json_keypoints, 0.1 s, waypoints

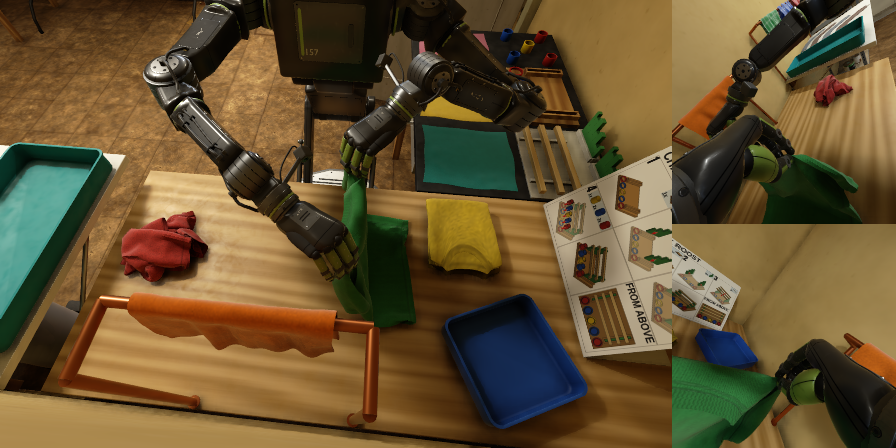R 656 86 265, 28 44 -86, 45 73 52, 0, tips 16 48 121, 22 58 126, 4 49 123, -12 50 121, -28 52 109. L 431 84 269, 14 -19 -97, -61 76 -23, 0, tips 17 -45 122, 24 -56 126, 4 -53 124, -13 -50 122, -28 -51 109. Base. Camera 907 92 812, -51 -5 -86, -10 100 0
{"right": {"points": [622.6, 33.2, 368.0, 651.6, 78.2, 260.1, 660.6, 92.8, 270.4], "thumb": [16.0, 48.4, 121.4], "index": [21.6, 57.7, 125.8], "middle": [4.2, 49.3, 122.6], "ring": [-12.4, 50.1, 121.3], "little": [-28.1, 52.0, 109.1]}, "left": {"points": [414.5, 106.7, 385.8, 425.3, 91.8, 266.8, 437.5, 76.6, 271.5], "thumb": [16.5, -45.0, 122.3], "index": [24.4, -56.0, 125.8], "middle": [4.2, -53.2, 124.4], "ring": [-12.7, -49.7, 121.8], "little": [-27.5, -51.0, 109.3]}, "base": [0.0, 0.0, 0.000]}

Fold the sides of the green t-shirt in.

{"right": {"points": [627.7, -16.2, 328.2, 656.3, 28.4, 220.1, 665.4, 43.0, 230.4], "thumb": [18.9, 68.6, 110.4], "index": [19.8, 38.8, 117.7], "middle": [4.8, 48.6, 121.3], "little": [-27.9, 52.9, 109.1]}, "left": {"points": [422.2, 53.9, 346.7, 430.4, 42.3, 227.1, 442.0, 26.6, 231.1], "thumb": [18.5, -69.6, 109.4], "index": [19.9, -39.3, 118.4], "middle": [4.7, -47.3, 121.8], "ring": [-12.6, -50.4, 121.7], "little": [-27.3, -51.9, 109.3]}, "base": [0.0, 0.6, 0.000]}
